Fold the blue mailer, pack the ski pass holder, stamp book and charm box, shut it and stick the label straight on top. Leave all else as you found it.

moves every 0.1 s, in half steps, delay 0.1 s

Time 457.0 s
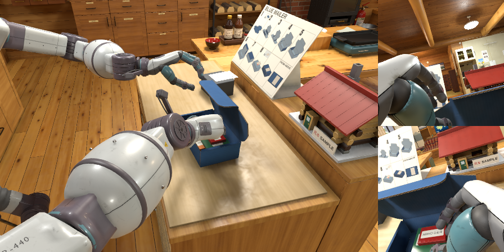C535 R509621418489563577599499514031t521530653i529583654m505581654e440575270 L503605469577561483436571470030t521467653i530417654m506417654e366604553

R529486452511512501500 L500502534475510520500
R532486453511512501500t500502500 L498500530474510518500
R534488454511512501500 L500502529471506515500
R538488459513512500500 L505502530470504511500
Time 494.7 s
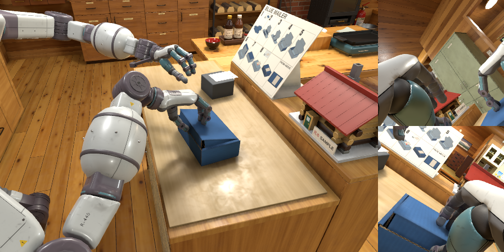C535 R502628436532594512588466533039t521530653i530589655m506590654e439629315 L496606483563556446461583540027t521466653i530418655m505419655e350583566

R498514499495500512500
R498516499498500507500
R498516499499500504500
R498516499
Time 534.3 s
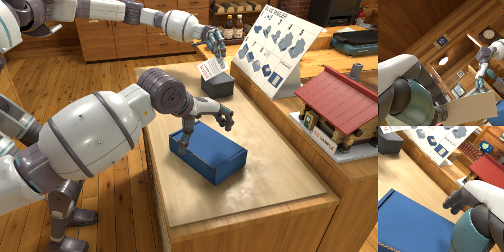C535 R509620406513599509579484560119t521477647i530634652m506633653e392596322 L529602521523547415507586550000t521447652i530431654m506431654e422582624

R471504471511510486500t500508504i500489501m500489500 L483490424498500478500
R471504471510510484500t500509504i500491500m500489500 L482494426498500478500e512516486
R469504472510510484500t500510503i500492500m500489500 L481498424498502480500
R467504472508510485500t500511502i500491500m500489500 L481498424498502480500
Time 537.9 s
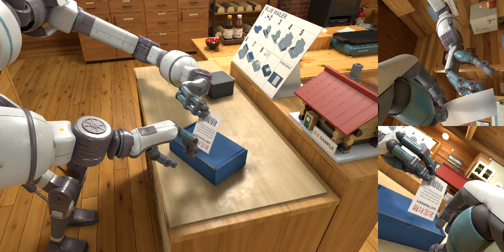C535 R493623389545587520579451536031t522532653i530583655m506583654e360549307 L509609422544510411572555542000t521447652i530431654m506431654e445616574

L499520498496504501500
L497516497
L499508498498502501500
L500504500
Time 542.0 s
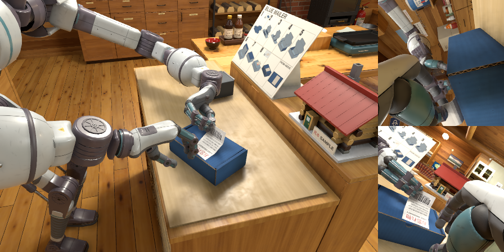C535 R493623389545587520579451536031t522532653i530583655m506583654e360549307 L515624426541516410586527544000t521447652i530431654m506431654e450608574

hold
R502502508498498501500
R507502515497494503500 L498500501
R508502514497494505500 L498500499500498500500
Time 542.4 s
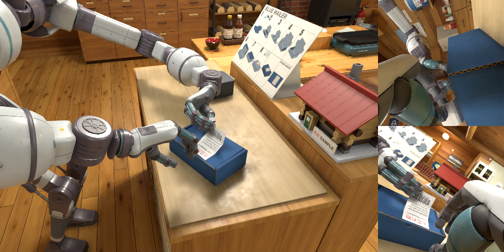C535 R493623390545587520579451536031t522532653i530583655m506583654e361549307 L515624426541517410586526544000t521447652i530431654m506431654e450607574

R508500512498494507500
R506500513497494505500
R507498517497492505500
R510504518496492507500
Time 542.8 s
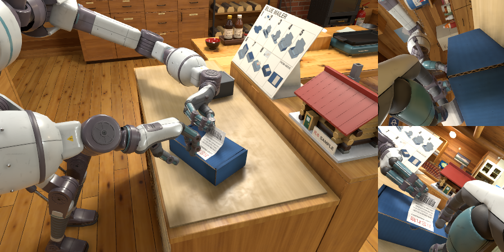C535 R494624393541589520579455541031t522532653i530583655m506583654e360562307 L515624426541517411586526545000t521447651i530431654m506431654e450607575

R513506523495488510500 L501502502500498500500
R514508527495486510500
R515506529493486511500 L498502501500498500500
R516506526493488511500
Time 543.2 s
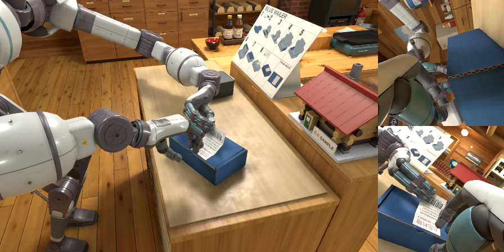C535 R496625397533592520578461548031t522532653i530583655m506583654e365573309 L515624426542517411585526545000t521447651i530431654m506431654e449608575

R518504526495488510500
R520512525496490507500
R521522527
R517528522
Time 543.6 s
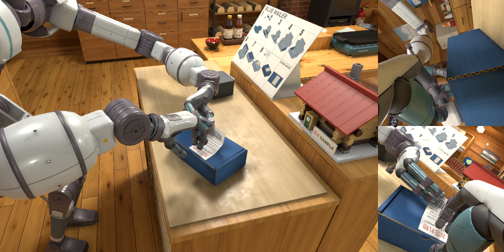C535 R499627403525595519576469557031t522532653i530583655m506583654e373585313 L515624426543517411585526546000t521447651i530431654m506431654e449608575

R510524512
R502516501
hold
hold
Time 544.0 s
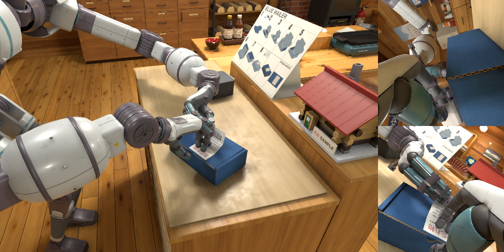C535 R502632406525595518576469557031t522532653i530583655m506583654e376591316 L515624426543517411585526546000t521447651i530431654m506431654e449608575

hold
R501500502
hold
hold
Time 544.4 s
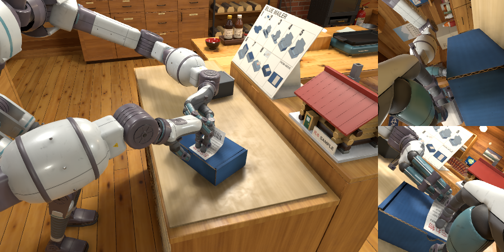C535 R502632406525595518576469557031t522532653i530583655m506583654e375591316 L515624426543517411585526546000t521447651i530431654m506431654e449608575

R500502500
R500504500
R500508500
R500510500
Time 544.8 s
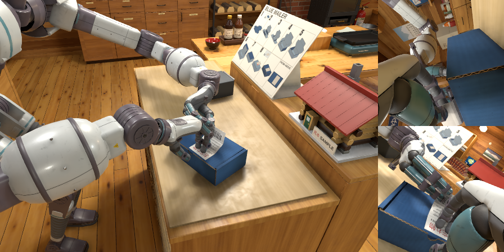C535 R502632406525595518576469557031t522532653i530583655m506583654e375592316 L515624426543517411585526546000t521447651i530431654m506431654e449608575

R500512500
R498514501
R498516501
hold
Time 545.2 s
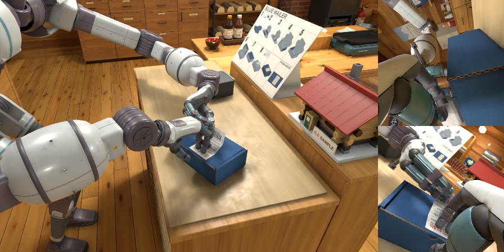C535 R502633406526595519576468557031t522532653i530583655m506584654e375592316 L515624426543517411585526546000t521447651i530431654m506431654e449608575

R500516500m500499501
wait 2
R500514500 Lt500495498i500504499m500502499
R500512500 Lt500501500i500501500m500501500
R501510502 Li500499500m500499500
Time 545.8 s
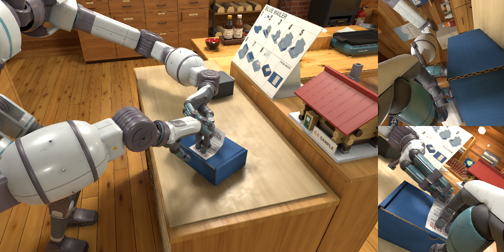C535 R502633406527595519576467557031t522532653i530583654m506584654e375592316 L515624426543517411585526546000t521447652i530431654m506431654e449608575

R501508502
L500500506t500501500i500498500m500498500
R498508501 L494500514i500498500m500498500
L489498524t500505500i500495500m500495500
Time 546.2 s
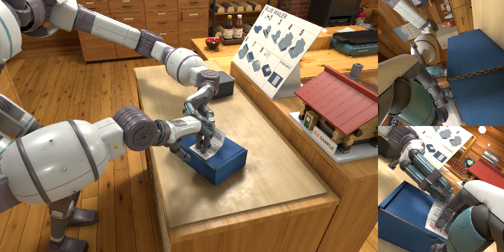C535 R502633406526595519576468557030t522532653i530583655m506583654e375592316 L514624427543517411585526546000t521450652i530429654m506430654e448608576

L484496530t500513500i500491500m500491500
Rm500499501 L484490530t499520501i500488501m500489501
L483484528t498525500i500487501m500488501
L485480527t497523499i500490500m500490500
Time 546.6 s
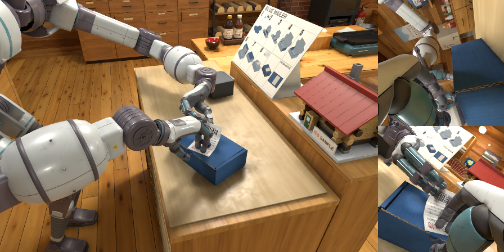C535 R502633406526595519576468557031t522532653i530584655m506584655e375592316 L511623432543517411585526546019t523460652i530421654m505421654e446607581

L487478527t497517499m500494500
Rm500499500 L485478521t498510499i500499500
L486476517t499503500
L488474516t500499500
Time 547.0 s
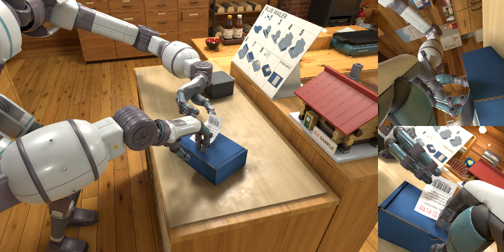C535 R502633406526595519576468557031t522532653i530583655m506584655e375592316 L508618437543517411585526546052t520484652i530411654m505412654e444604589

Rm500499500 L488474516t500495501e497480524
Rm500499499 L491480513t501493501
L494486508t501493501
Rm500498499 L499492502t501493501
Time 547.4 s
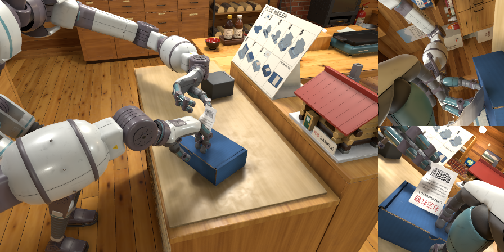C535 R502633406526595519576468557031t522532653i530583655m506584655e375592316 L505614440543517411585526546048t520480652i530412655m505412654e443602592

Rm500498500 Lt501494501
Lt500495501
hold
Rm500497500 Lt500498500
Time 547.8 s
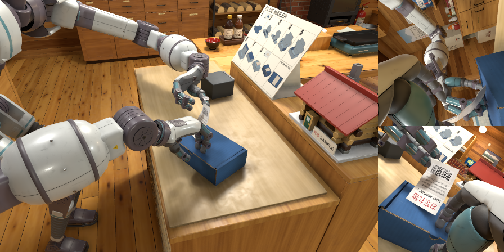C535 R502633406526595519576468557031t522532653i530583655m506584654e375592316 L505612441543517411585526546040t522472653i530412655m505412654e443601593

hold
R499506498 L500500500
R499498496 L500492500499498504500
R498490492 L500482500498496509500t500501500
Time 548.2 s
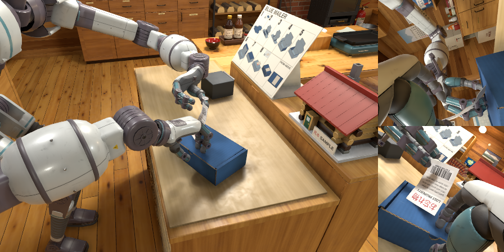C535 R502633406526595519576468557031t522532653i530583655m506584655e375592316 L505612441543517411585526546038t522470654i530412655m505412654e443601593

R497478489500502500500 L501472498498494513500
R493470485503504497500m500501500 L503468495499492517500t500502500
R490474482506506492500m500502500 L502472493500490521500
R489484478509510487500 L500482492498490521500
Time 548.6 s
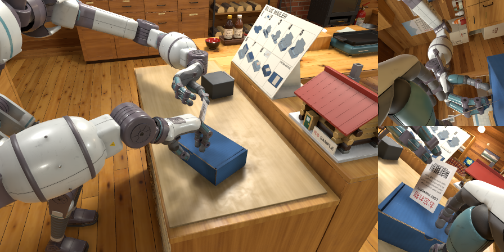C535 R501628404527594519577467555030t522532653i530583655m506582654e372586313 L506607440545521413579536550039t521472654i530412655m505412654e444598594

R491490476510512484500 L501492489498490521500
R491494476510510484500 L504496486498490521500
R491494471507510483500 L506494484498490520500
R491496469507510483500e465458488 L506498484498490520500t500500499
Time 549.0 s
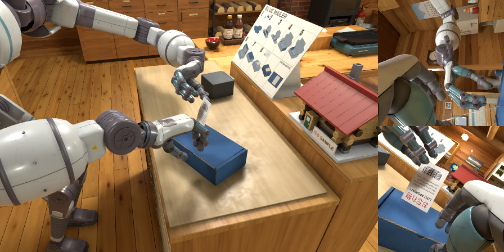C535 R499626400537590523576456548031t522532653i530583655m506583654e366580311 L506605438547527416570547554040t521472654i530412655m505412654e444598594

R490498474509510487500e468468491 L504498484497490518500
R490500480507508489500e470490497 L504498486498492515500
R490502482505506490500e467512502 L504498486498492515500
R492504481505506490500e466526504 L505500482499492517500
